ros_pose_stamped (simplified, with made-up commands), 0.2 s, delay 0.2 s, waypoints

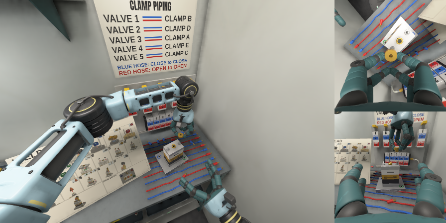R 355 -64 1012, 76 64 7, 64 -77 0, 112, tips 19 -66 131, 19 66 131, -19 66 131, -19 -66 131. L 508 6 1062, -3 -2 -100, 17 99 -2, 19, tips 19 19 130, 19 -17 130, -19 -6 127, -19 6 127. Base. Camera 136 15 1472, 77 12 -62, 16 -99 0
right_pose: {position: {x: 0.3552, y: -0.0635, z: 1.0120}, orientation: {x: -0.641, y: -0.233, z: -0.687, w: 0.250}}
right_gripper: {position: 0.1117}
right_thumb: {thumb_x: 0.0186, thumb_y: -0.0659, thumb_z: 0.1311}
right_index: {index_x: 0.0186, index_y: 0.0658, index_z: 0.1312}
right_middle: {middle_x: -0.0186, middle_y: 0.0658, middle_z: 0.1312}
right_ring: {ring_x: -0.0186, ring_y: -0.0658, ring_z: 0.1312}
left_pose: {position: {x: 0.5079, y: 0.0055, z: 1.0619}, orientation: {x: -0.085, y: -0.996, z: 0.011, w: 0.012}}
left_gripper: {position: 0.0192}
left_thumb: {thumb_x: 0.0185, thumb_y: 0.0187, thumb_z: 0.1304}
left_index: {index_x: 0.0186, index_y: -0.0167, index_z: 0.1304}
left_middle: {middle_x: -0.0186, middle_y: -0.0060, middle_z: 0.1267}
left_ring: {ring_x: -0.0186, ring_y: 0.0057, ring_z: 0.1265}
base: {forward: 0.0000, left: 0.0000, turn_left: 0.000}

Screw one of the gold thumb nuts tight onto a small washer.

right_pose: {position: {x: 0.3576, y: -0.0663, z: 1.0109}, orientation: {x: -0.639, y: -0.236, z: -0.688, w: 0.250}}
right_thumb: {thumb_x: 0.0186, thumb_y: -0.0658, thumb_z: 0.1312}
right_index: {index_x: 0.0186, index_y: 0.0657, index_z: 0.1312}
right_middle: {middle_x: -0.0186, middle_y: 0.0657, middle_z: 0.1312}
right_ring: {ring_x: -0.0186, ring_y: -0.0657, ring_z: 0.1312}
left_pose: {position: {x: 0.5101, y: 0.0024, z: 1.0607}, orientation: {x: -0.085, y: -0.996, z: 0.010, w: 0.013}}
left_gripper: {position: 0.0049}
left_thumb: {thumb_x: 0.0185, thumb_y: 0.0054, thumb_z: 0.1253}
left_index: {index_x: 0.0186, index_y: 0.0056, index_z: 0.1205}
left_middle: {middle_x: -0.0186, middle_y: 0.0018, middle_z: 0.1226}
left_ring: {ring_x: -0.0186, ring_y: -0.0029, ring_z: 0.1219}
base: {forward: 0.0004, left: -0.0005, turn_left: 0.000}
